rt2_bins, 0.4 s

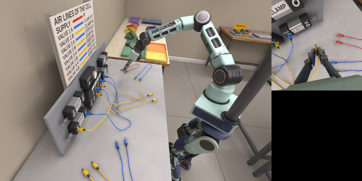R 663 118 112, 40 19 -90, 41 -91 0, 13. Base. Camera 3 850 692, 46 -63 -62, -76 -64 8

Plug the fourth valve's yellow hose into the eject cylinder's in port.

0 176 153 119 134 115 157 241 128 128 128
